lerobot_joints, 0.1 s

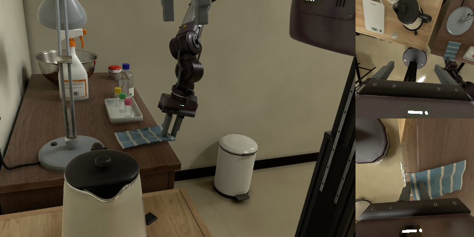R joints 60 66 -106 112 -37 -34 28, 375 -269 11, 25 1 -97, 97 5 25, 22. L joints 149 -2 -138 95 -40 60 -166, 459 18 397, -8 7 -99, 16 -98 -9, 110. Torso joints 869. Camera 654 553 453, -32 -86 -41, -95 32 7
{"right_j1.pos": 60.3, "right_j2.pos": 66.5, "right_j3.pos": -106.4, "right_j4.pos": 112.2, "right_j5.pos": -37.5, "right_j6.pos": -34.0, "right_j7.pos": 28.4, "right_grip.pos": 20, "left_j1.pos": 149.2, "left_j2.pos": -2.4, "left_j3.pos": -137.7, "left_j4.pos": 95.2, "left_j5.pos": -40.1, "left_j6.pos": 59.9, "left_j7.pos": -165.9, "left_grip.pos": 100, "t1.pos": 869.3}

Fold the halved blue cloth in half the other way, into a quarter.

{"right_j1.pos": 60.2, "right_j2.pos": 65.6, "right_j3.pos": -106.3, "right_j4.pos": 111.2, "right_j5.pos": -37.6, "right_j6.pos": -33.8, "right_j7.pos": 28.6, "right_grip.pos": 20, "left_j1.pos": 149.1, "left_j2.pos": -2.6, "left_j3.pos": -137.8, "left_j4.pos": 94.9, "left_j5.pos": -40.1, "left_j6.pos": 60.0, "left_j7.pos": -166.0, "left_grip.pos": 100, "t1.pos": 869.0}
